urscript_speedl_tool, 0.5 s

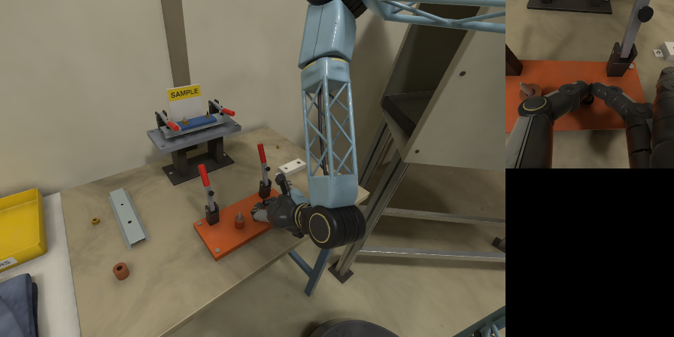R 63 516 485, -42 57 70, 84 -4 54, 1, tips 0 -13 175, 30 103 173, 0 11 177, -30 95 176. Base. Camera 583, 3 62 79, 100 -5 0

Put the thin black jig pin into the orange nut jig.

speedl(in_tool([-0.002, 0.001, 0.003, 0.00, 0.00, 0.00]), a=5)
rq_move(255)
set_thumb([0.000, 0.000, 0.000])
set_index([0.000, 0.000, 0.000])
set_middle([0.000, 0.000, 0.000])
set_ring([0.000, 0.000, 0.000])
set_base([0.000, 0.000, 0.000])
